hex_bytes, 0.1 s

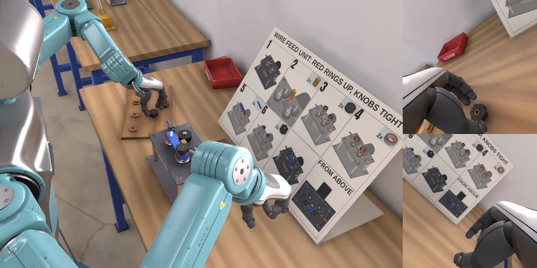R 125 582 442, 1 100 0, 90 0 43, 18, tips 15 23 124, 15 70 125, 7 44 74. L -140 732 974, 0 100 0, -63 0 -78, 39, tips 15 -20 125, 24 -74 126, 6 -74 125. Base. Camera 773, 1 65 76, 100 -2 0

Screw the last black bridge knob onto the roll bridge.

800800800800800800CDA8008008008008008008008008008017FF820800800800AB38017DC800800825800800821806800800800
